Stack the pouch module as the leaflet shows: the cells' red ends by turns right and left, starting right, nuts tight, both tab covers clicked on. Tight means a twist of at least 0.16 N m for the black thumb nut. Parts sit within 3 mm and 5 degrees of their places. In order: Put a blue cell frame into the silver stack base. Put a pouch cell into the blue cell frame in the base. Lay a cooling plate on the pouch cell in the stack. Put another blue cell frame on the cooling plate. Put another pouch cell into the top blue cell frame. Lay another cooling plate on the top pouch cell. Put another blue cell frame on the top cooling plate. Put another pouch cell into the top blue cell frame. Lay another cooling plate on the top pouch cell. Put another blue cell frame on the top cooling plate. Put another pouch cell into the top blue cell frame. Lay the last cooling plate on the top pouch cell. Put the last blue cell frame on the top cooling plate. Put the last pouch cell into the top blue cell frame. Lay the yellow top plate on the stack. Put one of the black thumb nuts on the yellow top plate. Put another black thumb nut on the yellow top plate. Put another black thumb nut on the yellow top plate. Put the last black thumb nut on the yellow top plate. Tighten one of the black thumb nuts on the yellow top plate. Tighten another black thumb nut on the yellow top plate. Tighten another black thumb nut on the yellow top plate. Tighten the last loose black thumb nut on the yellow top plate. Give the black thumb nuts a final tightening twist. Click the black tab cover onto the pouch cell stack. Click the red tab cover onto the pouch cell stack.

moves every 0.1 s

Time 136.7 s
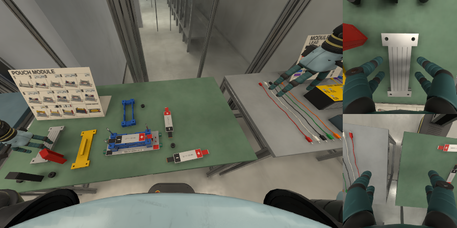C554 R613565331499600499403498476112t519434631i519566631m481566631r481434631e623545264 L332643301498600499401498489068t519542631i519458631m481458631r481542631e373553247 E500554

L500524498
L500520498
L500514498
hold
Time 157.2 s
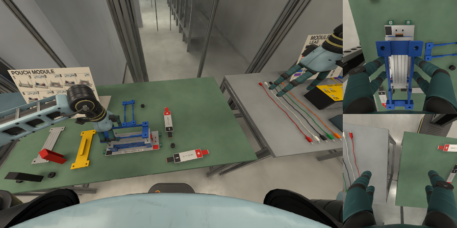C554 R612565331498600499403498476112t519434631i519566631m481566631r481434631e623545264 L434617311501600504490496599054t519534631i519464631m481465631r481535631e376557260 E500554

L500506498502500502500
L500506498502500502500
L500507498502500501500
L500507498
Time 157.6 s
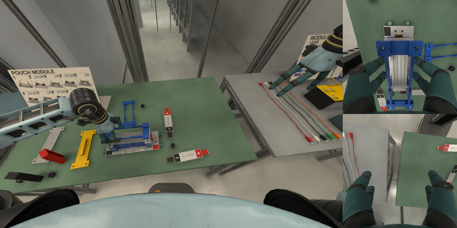C554 R612565331498600499403498476112t519434631i519566631m481566631r481434631e623545264 L434619311499600506490494599054t519534631i519464631m481465631r481535631e377557260 E500554

L499507497
L499506497
L500506497
L500507498
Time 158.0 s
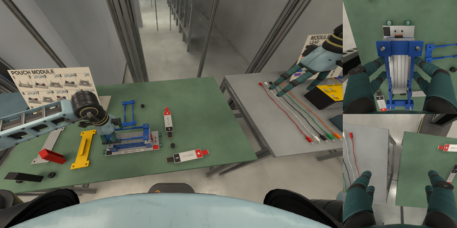C554 R612565330498600499403498476112t519434631i519566631m481566631r481434631e623545264 L434621311499600507489493599054t519535631i519465631m481465631r481535631e377558260 E500554

hold
L500504498
hold
hold
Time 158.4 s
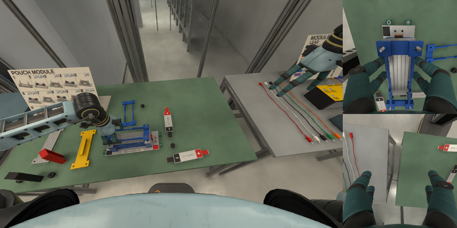C554 R612565330498600499403498476112t519434631i519566631m481566631r481434631e623545264 L434623311499600507489493599054t519535631i519465631m481465631r481535631e377558260 E500554

hold
hold
L500506498498500499500
L499513498497500497500
L499519499
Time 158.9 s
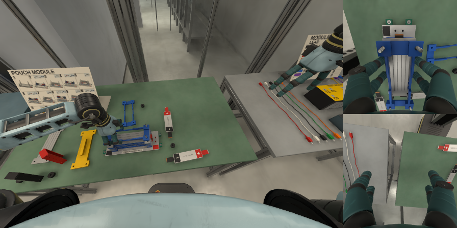C554 R612565330498600499403498476112t519434631i519566631m481566631r481434631e623545264 L434625311500600505489495599054t519535631i519465631m481465631r481535631e377559260 E500554

L498520499
L499517499
L499513498t500490499i500516498m500515498r500485498
L500508498500500500500t500497500i500505500m500505500r500495500
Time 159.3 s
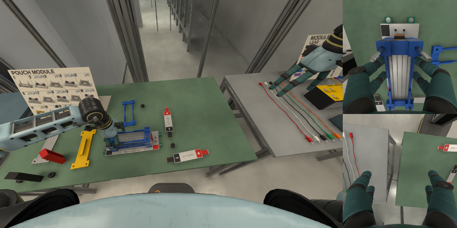C554 R612565331498600499403498476112t519434631i519566631m481566631r481434631e623545264 L434630311501600504489496599054t519535631i519465631m481465631r481535631e377560261 E500554

Lt500501500i500499500m500499500r500501500
Lt500503500i500497500m500497500r500503500
Lt500505500i500495500m500495500r500505500
L499500499t500507500i500493500m500493500r500507500
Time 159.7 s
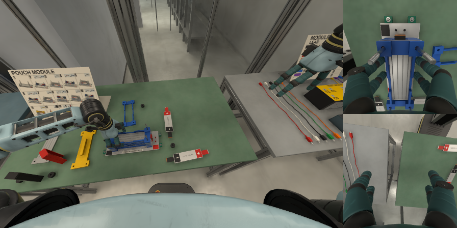C554 R612565331498600499403498476112t519434631i519566631m481566631r481434631e623545264 L434632311501600504489497599060t519539631i519462631m481462631r481539631e377561261 E500554

Li500495500r500505500
Lt500503500m500497500
L500498499
L500490499t500499500
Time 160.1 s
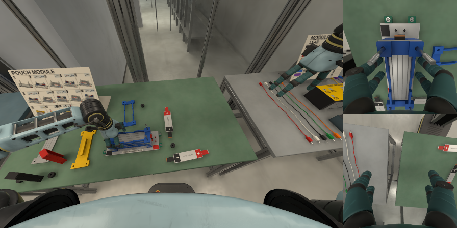C554 R612565331498600499403498476112t519434631i519566631m481566631r481434631e623545264 L434631311501600504489497599070t519544631i519457631m481457631r481543631e377561261 E500554

L500480498r500499500
L501465498
L502455499500501500500t500495500i500505500m500505500r500496500
L505452502500504500500r500496500e501487507
